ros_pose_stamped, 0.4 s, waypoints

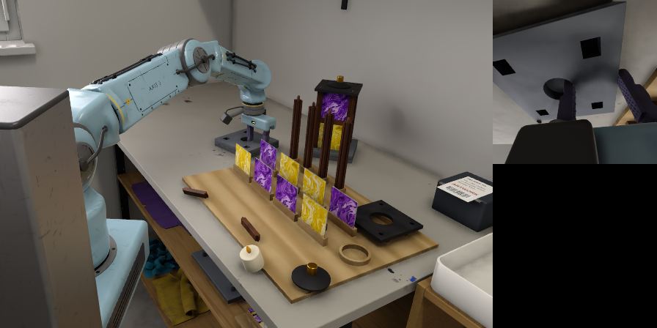R 714 -294 28, 0 -1 -100, -69 -73 1, 50. Base. Camera -494 -298 504, 91 1 -42, 3 -100 3
pose: {position: {x: 0.7136, y: -0.2939, z: 0.0278}, orientation: {x: 0.930, y: -0.369, z: 0.001, w: 0.004}}
gripper: {position: 0.0500}
base: {forward: 0.0000, left: 0.0000, turn_left: 0.000}

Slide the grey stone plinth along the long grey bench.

pose: {position: {x: 0.7098, y: -0.2862, z: 0.0394}, orientation: {x: 0.926, y: -0.377, z: 0.001, w: 0.004}}
gripper: {position: 0.0410}
